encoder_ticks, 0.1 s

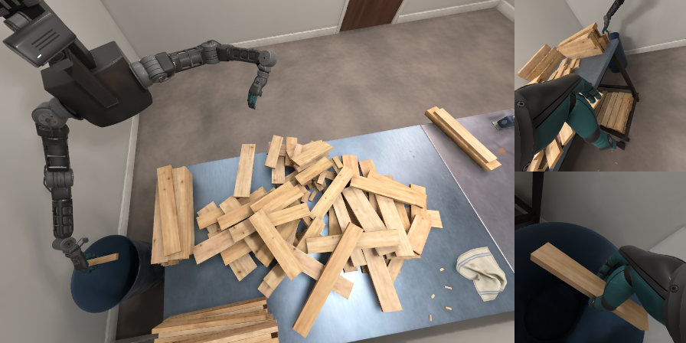R joints 23 39 -5 35 58 -31 -24, 526 -650 600, 0 0 -100, 95 -31 0, 36, tips 15 18 125, 21 69 126, 4 69 125, -13 68 121. L joints -38 75 53 75 112 -102 -87, 335 650 977, -1 0 -100, -38 93 0, 83, tips 15 2 124, 21 -96 126, 4 -96 125, -13 -96 122. Torso joints 305. Base. Camera 1043 264 1809, -36 17 -92, 54 84 -6
2305,2494,1989,2445,2708,1694,1770,36,15,18,125,21,69,126,4,69,125,-13,68,121,1612,2897,2655,2906,3325,892,1054,83,15,2,124,21,-96,126,4,-96,125,-13,-96,122,305,0,0,2048

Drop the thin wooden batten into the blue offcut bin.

2250,2518,1993,2541,2673,1668,1855,55,15,7,124,21,83,126,4,81,125,-13,81,121,1612,2896,2656,2907,3324,891,1054,84,15,3,124,21,-96,126,4,-96,125,-13,-96,121,305,0,0,2048
